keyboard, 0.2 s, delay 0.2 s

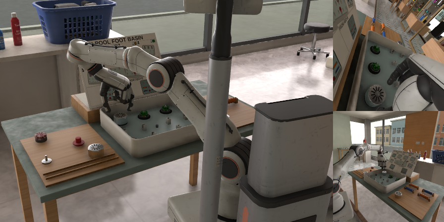R -190 663 1464, 3 100 1, 99 -3 14, 41, tips 20 23 177, 21 109 178, 9 63 94, -14 61 83, -32 60 75. Base. Camera 754, 1 42 91, 100 -2 0

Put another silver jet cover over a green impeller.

> a11 r4 s43 q7 x1 middle -1 0 1 ring 0 -1 3 little 0 0 2
